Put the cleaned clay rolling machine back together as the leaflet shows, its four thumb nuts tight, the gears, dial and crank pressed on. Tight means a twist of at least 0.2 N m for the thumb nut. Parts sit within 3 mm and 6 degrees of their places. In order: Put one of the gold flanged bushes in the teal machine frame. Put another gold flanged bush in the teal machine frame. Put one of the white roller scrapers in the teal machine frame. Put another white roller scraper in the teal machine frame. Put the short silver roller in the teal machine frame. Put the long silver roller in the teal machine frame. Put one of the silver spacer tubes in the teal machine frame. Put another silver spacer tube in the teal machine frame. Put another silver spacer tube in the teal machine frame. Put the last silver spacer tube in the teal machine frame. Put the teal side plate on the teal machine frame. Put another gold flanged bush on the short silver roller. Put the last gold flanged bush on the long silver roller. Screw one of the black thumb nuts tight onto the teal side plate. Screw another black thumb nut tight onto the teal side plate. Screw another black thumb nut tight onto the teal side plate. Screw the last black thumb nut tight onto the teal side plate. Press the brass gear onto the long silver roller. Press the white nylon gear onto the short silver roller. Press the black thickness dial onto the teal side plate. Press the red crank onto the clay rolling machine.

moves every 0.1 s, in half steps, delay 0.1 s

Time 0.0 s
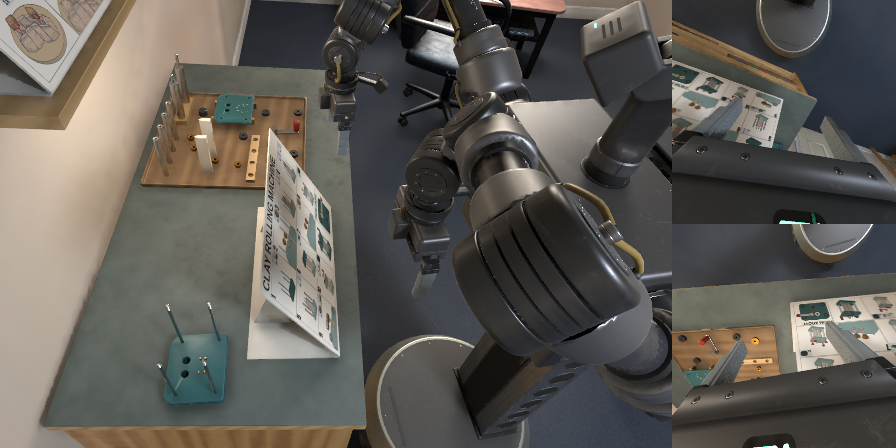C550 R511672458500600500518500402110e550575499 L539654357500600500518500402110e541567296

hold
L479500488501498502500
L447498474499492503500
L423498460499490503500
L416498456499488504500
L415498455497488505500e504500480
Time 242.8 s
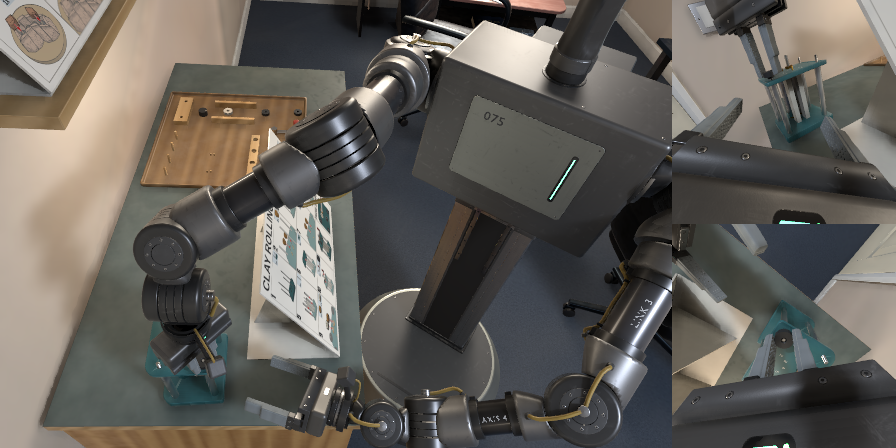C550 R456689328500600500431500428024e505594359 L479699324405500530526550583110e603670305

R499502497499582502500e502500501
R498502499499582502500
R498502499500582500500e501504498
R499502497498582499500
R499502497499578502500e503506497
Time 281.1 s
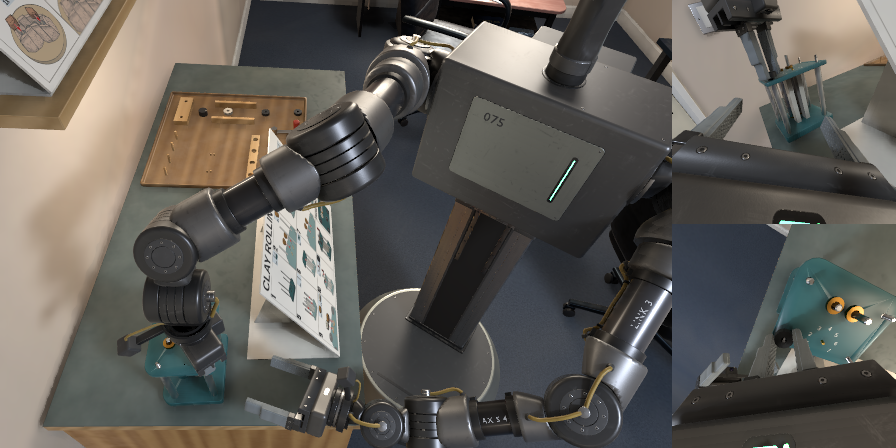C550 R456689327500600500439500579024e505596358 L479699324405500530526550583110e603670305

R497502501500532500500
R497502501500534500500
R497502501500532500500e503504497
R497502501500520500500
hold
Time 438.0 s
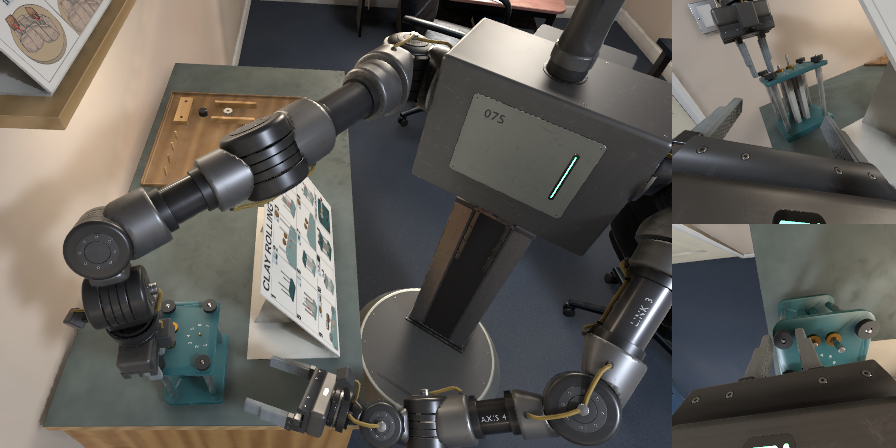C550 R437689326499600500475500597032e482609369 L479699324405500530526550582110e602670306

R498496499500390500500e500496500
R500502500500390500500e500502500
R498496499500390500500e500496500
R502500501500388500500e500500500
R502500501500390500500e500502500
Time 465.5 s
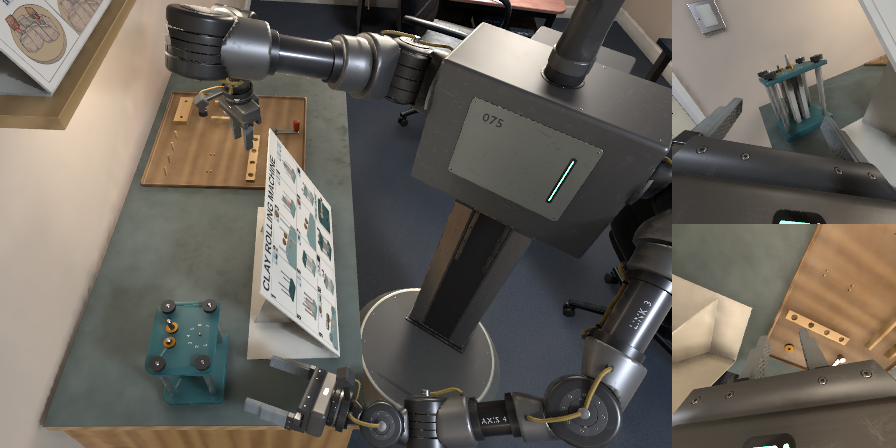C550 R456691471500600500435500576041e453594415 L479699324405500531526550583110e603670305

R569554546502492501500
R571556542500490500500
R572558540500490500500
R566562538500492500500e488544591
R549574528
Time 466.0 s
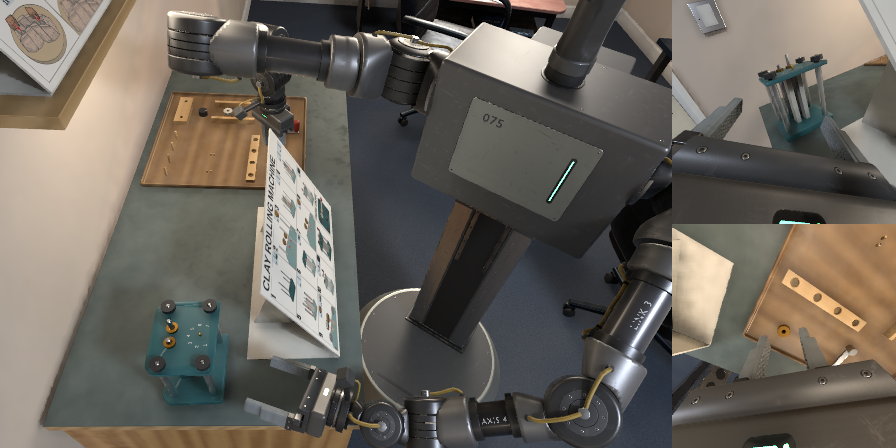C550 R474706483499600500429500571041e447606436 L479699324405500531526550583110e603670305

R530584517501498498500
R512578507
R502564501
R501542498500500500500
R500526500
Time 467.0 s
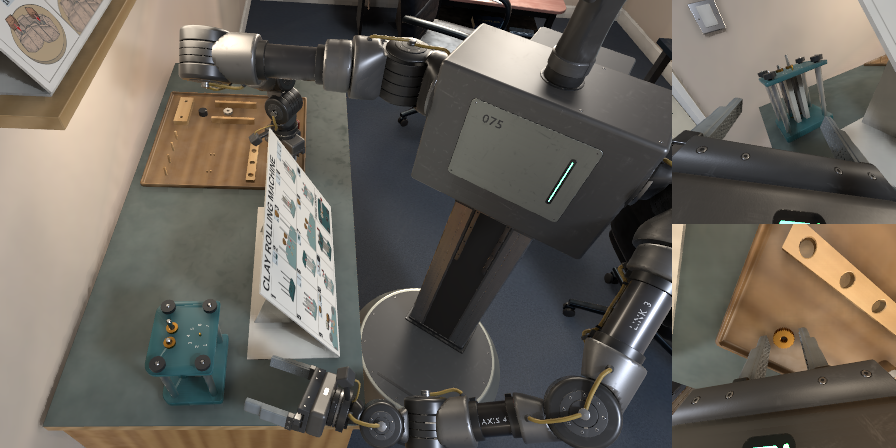C550 R479727486500600500428500569041e446621450 L479699324405500530526550583110e603671305

hold
R501498498500500500460
R499498497
hold
R500500500
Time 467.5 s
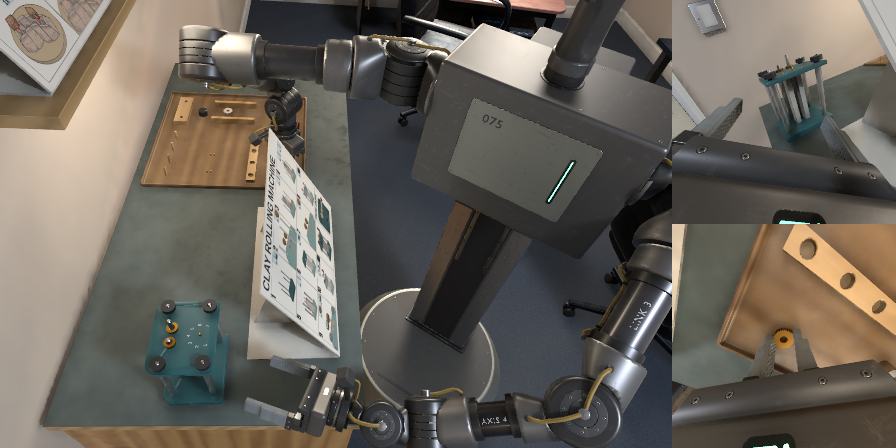C550 R479727486500600500428500570026e446621450 L479699324405500531526550583110e603671305

hold
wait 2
R500490500
R500480500
R503462499
R501446498
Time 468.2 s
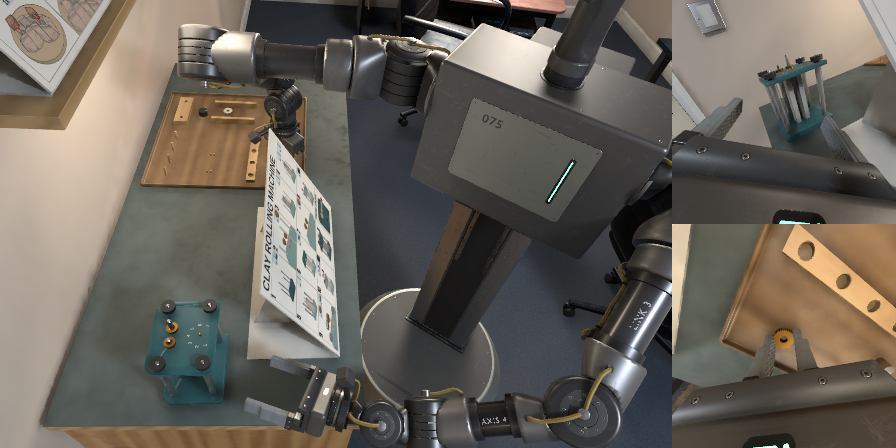C550 R479725486500600500428500569026e446619449 L479699324405500530526550583110e603671305

R494426493500498500500
R486414487500496500500
R466418474500492500500
R447432461500486500500
R435446449500484500500
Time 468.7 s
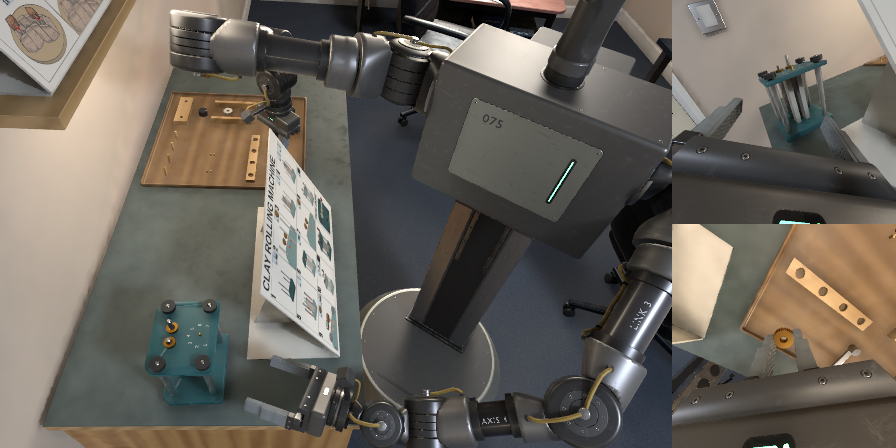C550 R474705482500600500425500566026e446608439 L479699324405500531526550583110e603671305

R430454445500482500500
R427456444500482500500
R427458444499482502500
R431460439499482502500
R438462433500480500500
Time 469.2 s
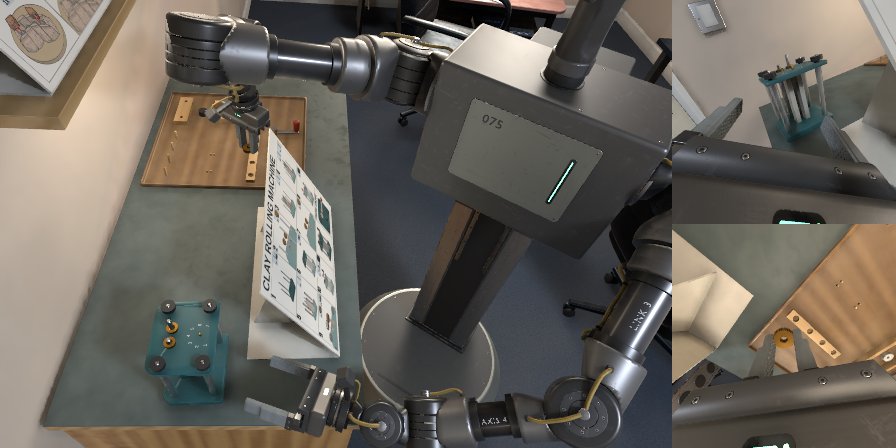C550 R456694468500600500416500554026e452597416 L479699324405500530526550583110e603671305

R445464426500480500500
R455468419500480500500
R466474409500478500500
R477480404500478500500e547480429
R486486402499478502500
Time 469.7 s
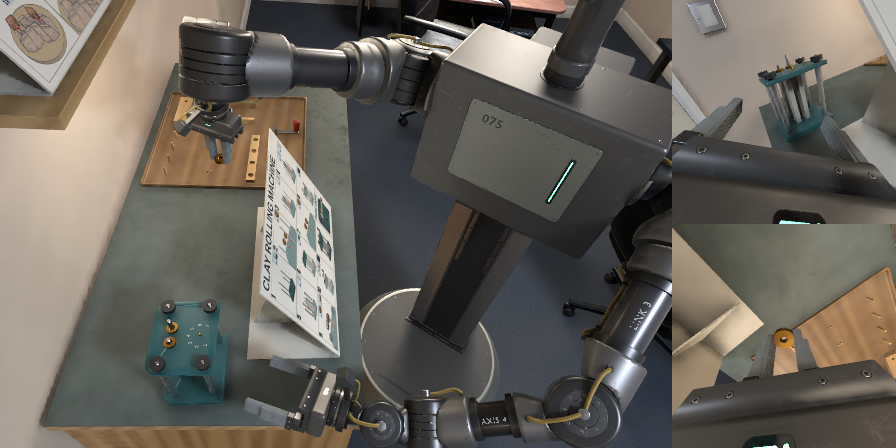C550 R444686447500600501407500537026e463591397 L479699324405500530526550583110e603671305

R492490400497478501500
R493492401498478499500
R494490399500478500500
R493490401500480500500
R493490401500478500500
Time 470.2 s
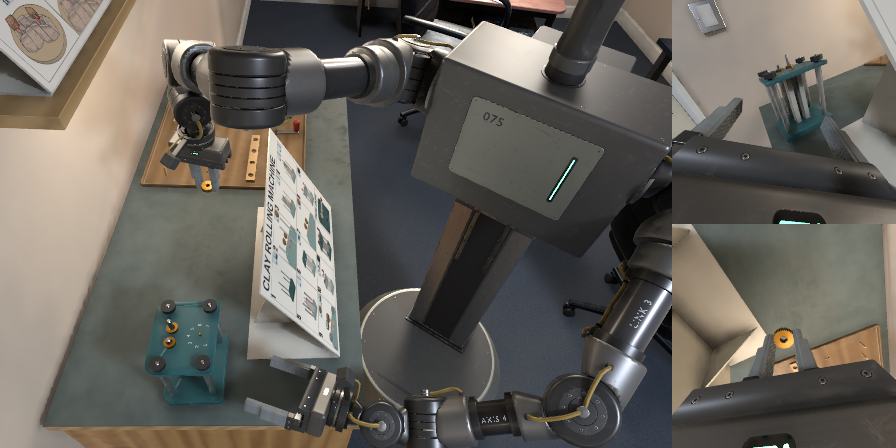C550 R442683421500600500402500519026e476589380 L479699324405500530526550583110e603670305

R493488401500478500500
R493488401499480502500
R493488401497482501500e543490473
R494490399498484499500
R494492399500488500500
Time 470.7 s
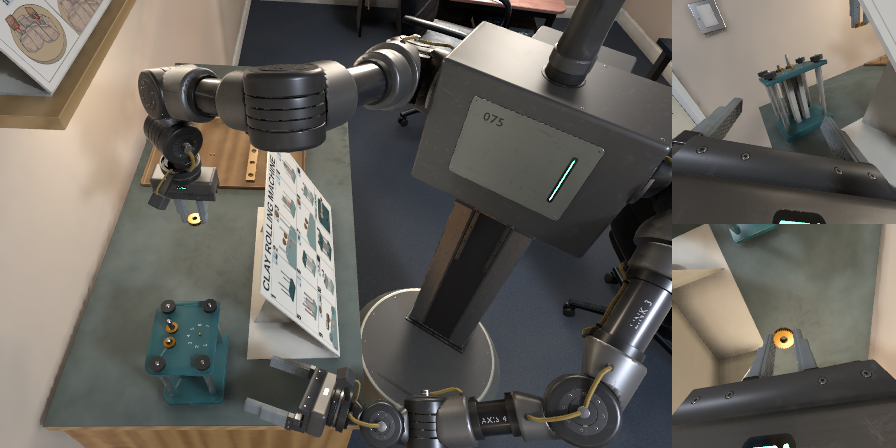C550 R440680396500600500400500501026e489588369 L479699324405500530526550583110e603670305

R495494402500490500500
R498494401
R499494399
R500494402
R498496401497498501500
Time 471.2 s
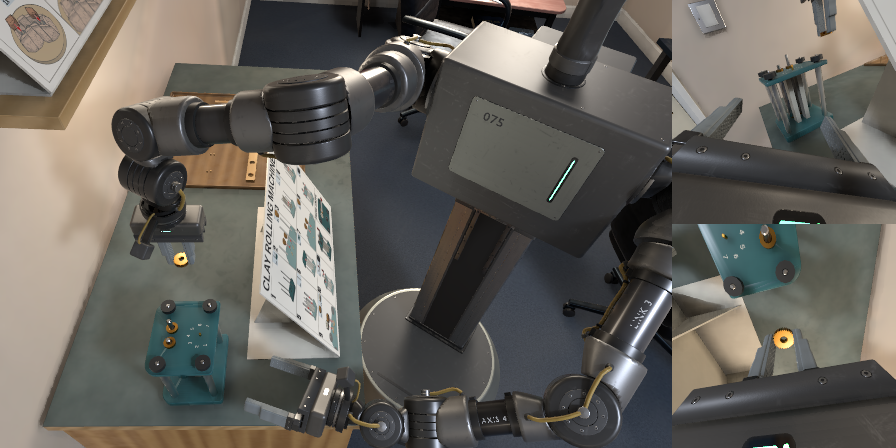C550 R439679370500600500400500495026e497588365 L479699324405500530526550583110e603670305

R498496401e500500500
R499496403
R498500420
R499508443
R499514467
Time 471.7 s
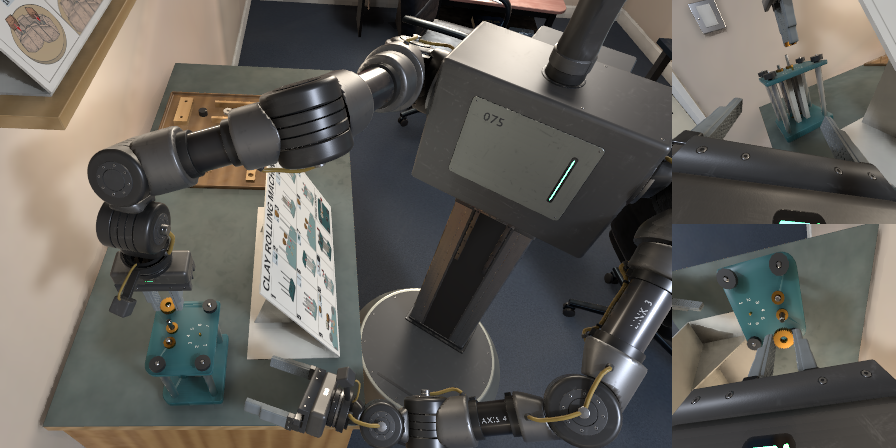C550 R439679346500600500400500494026e496589364 L479699324405500530526550583110e603670305

R499516488
R500510500
hold
hold
hold
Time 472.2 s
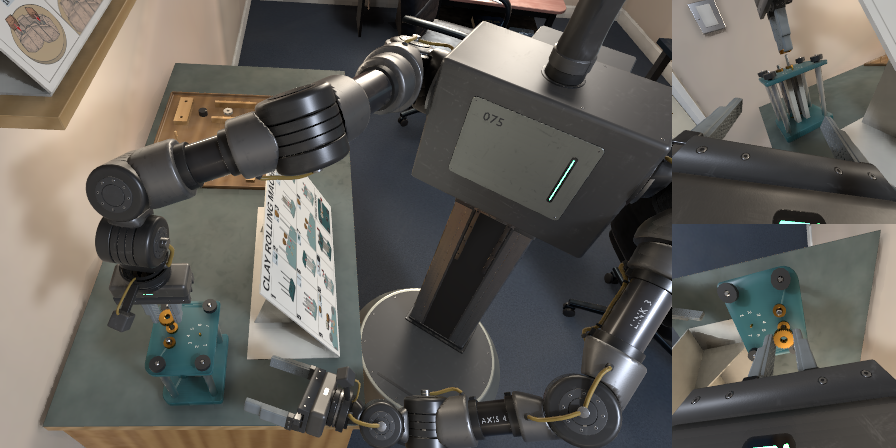C550 R439681344500600499400500494026e495592364 L479699324405500530526550583110e603670305

R500502500
R499504497
R499506497
R500506500
R500506500
R500506500
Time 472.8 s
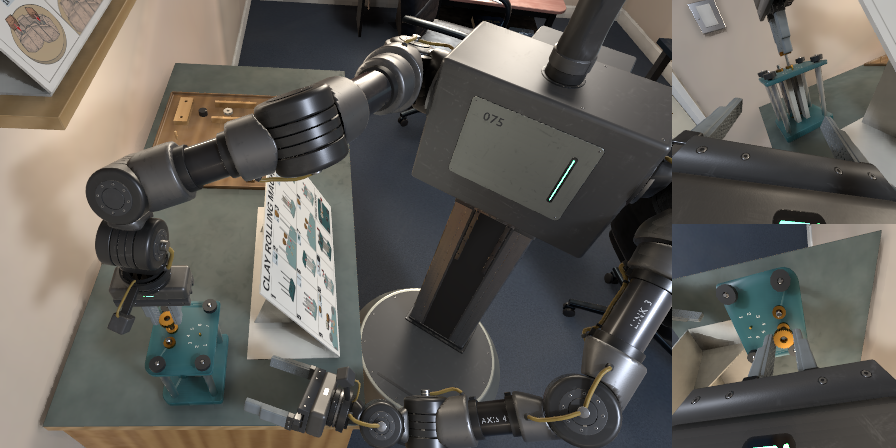C550 R439682343500600499400500494026e495593364 L479699324405500530526550583110e603670305

R500508500
R500508500
hold
hold
R502500501
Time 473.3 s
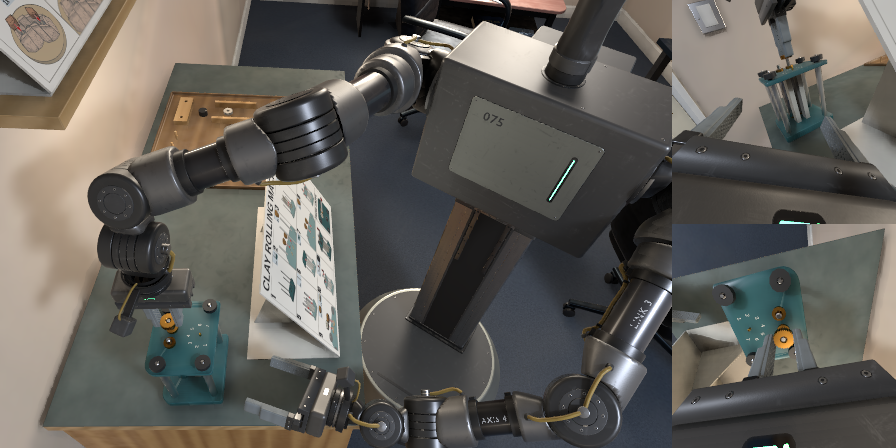C550 R439684343500600499400500494026e495594364 L479699324405500530526550583110e603670305

hold
hold
R500504500
R500508500
R500512500
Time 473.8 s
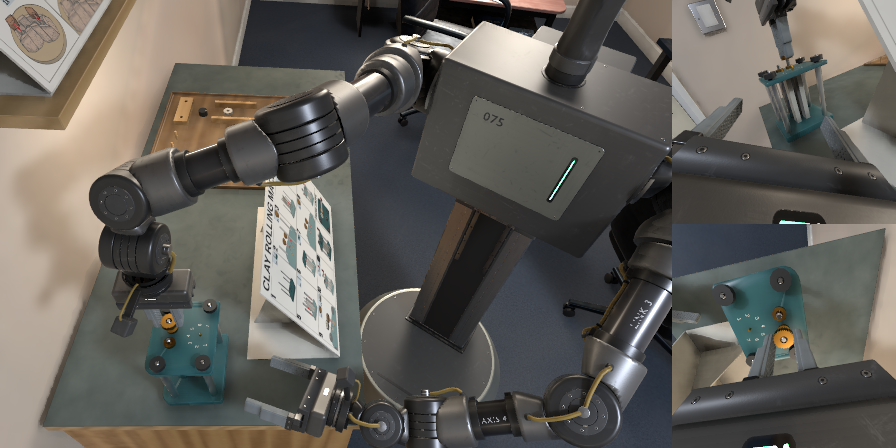C550 R439685343500600499400500494026e495594364 L479699324405500530526550583110e603670305

R500512500
R500510500
R500510500
R500508500
R500508500
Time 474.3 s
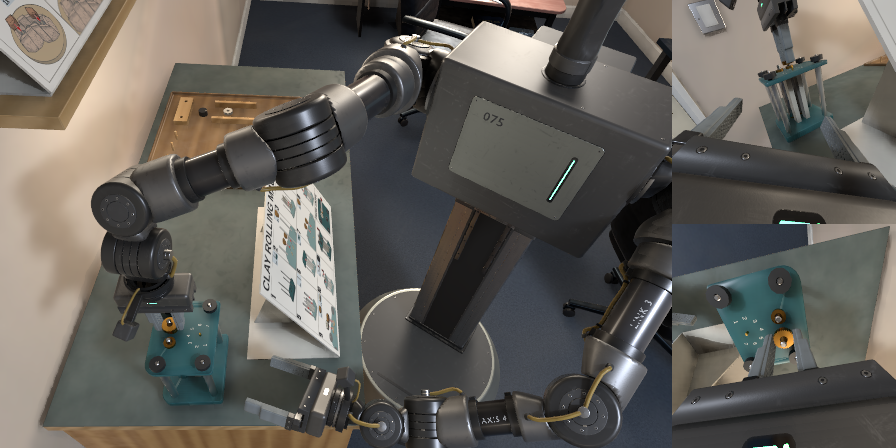C550 R439688343500600499400500494026e494596363 L479699324405500530526550583110e603670305

R500504500
R502504501
hold
R500504500
hold
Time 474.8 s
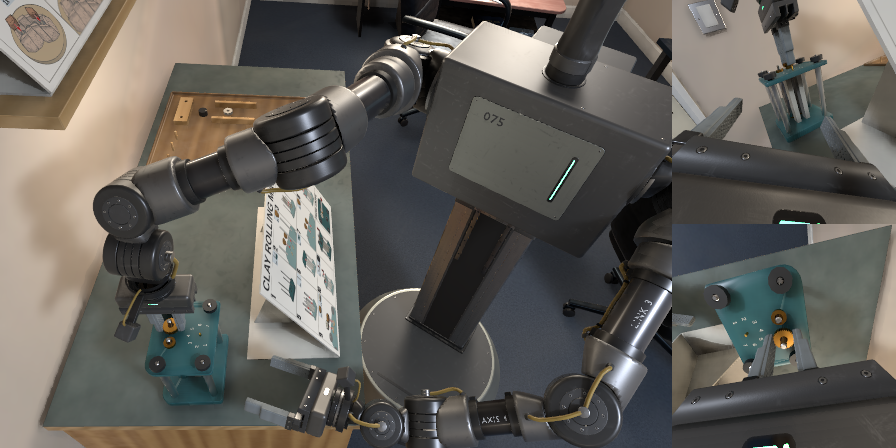C550 R439689343500600499400500494026e494597363 L479699324405500530526550583110e603670305

hold
R500506500
R500508500
hold
R500510500
hold
